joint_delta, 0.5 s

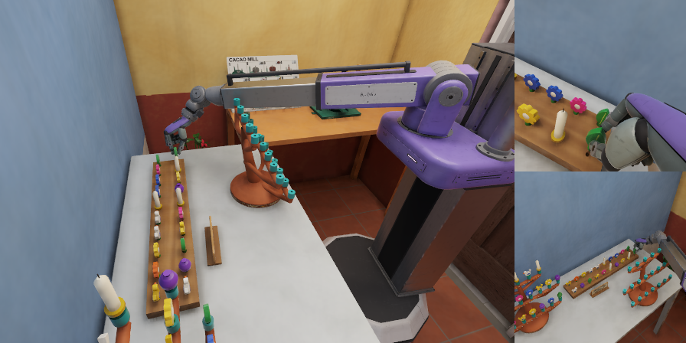R joints 26 80 313 39 -57 -40, 863 -256 883, 1 31 -95, 100 9 4, 0, tips 16 41 122, 16 61 122, 6 34 81, -8 28 68, -16 30 59. Torso joints 710. Base. Camera 736 685 1468, -16 -79 -60, -98 18 4

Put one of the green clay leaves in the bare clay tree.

R550516430509455468500t501516494i502488497m501499494r500501495l500501499 B500500500
